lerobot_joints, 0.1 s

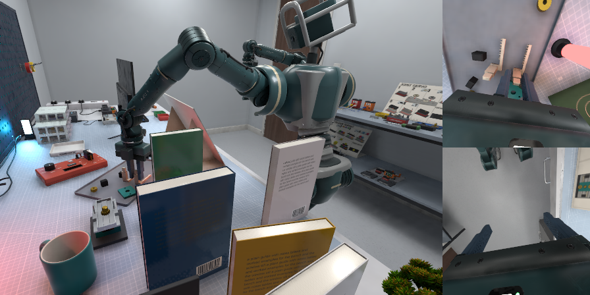R joints 109 11 -83 87 -71 101 -101, 416 15 289, 0 0 -100, 0 100 0, 110. L joints 27 120 -83 91 129 -44 89, 135 670 38, 0 0 -100, -72 -69 0, 23. Torso joints 303. Base. Camera -589 766 432, 79 -48 -38, -50 -86 5
{"right_j1.pos": 109.4, "right_j2.pos": 10.9, "right_j3.pos": -83.3, "right_j4.pos": 86.6, "right_j5.pos": -71.2, "right_j6.pos": 101.1, "right_j7.pos": -101.4, "right_grip.pos": 100, "left_j1.pos": 26.9, "left_j2.pos": 120.0, "left_j3.pos": -83.0, "left_j4.pos": 90.7, "left_j5.pos": 128.8, "left_j6.pos": -44.3, "left_j7.pos": 89.5, "left_grip.pos": 21, "t1.pos": 303.4, "forward.pos": 0.0, "left.pos": 0.0, "turn_left.pos": 0.0}

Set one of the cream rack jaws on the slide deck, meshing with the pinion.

{"right_j1.pos": 109.4, "right_j2.pos": 10.9, "right_j3.pos": -83.3, "right_j4.pos": 86.6, "right_j5.pos": -71.2, "right_j6.pos": 101.1, "right_j7.pos": -101.4, "right_grip.pos": 100, "left_j1.pos": 26.8, "left_j2.pos": 120.0, "left_j3.pos": -83.0, "left_j4.pos": 90.8, "left_j5.pos": 128.8, "left_j6.pos": -44.2, "left_j7.pos": 89.8, "left_grip.pos": 21, "t1.pos": 303.4, "forward.pos": -0.1, "left.pos": -0.1, "turn_left.pos": 0.0}
